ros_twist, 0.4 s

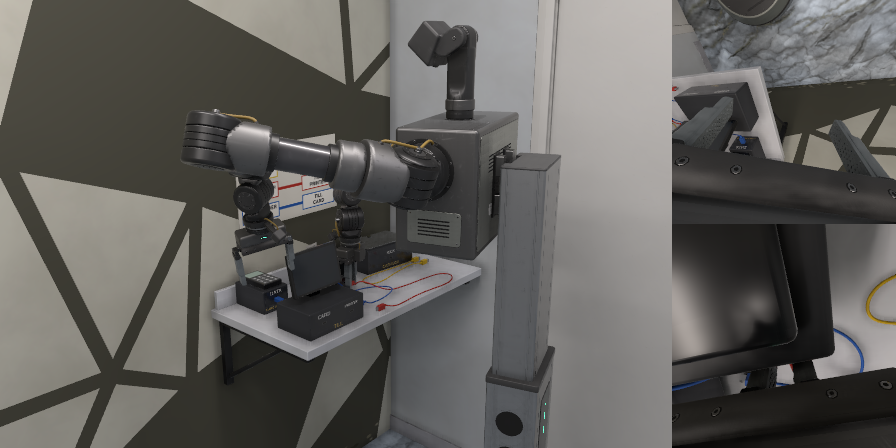R 495 -328 47, 1 0 -100, -11 -99 0, 16. L 442 215 267, 5 -24 -97, 63 76 -15, 110. Base. Camera -385 1411 784, 45 -85 -27, -89 -46 -3

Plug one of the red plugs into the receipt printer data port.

right_twist: {linear: {x: 0.017, y: -0.002, z: 0.000}, angular: {x: 0.00, y: 0.00, z: 0.00}}
right_gripper: {position: 0.000}
left_twist: {linear: {x: 0.000, y: 0.000, z: 0.000}, angular: {x: 0.00, y: 0.00, z: 0.00}}
left_gripper: {position: 0.110}
cmd_vel: {linear: {x: 0.000, y: 0.000}, angular: {z: 0.000}}
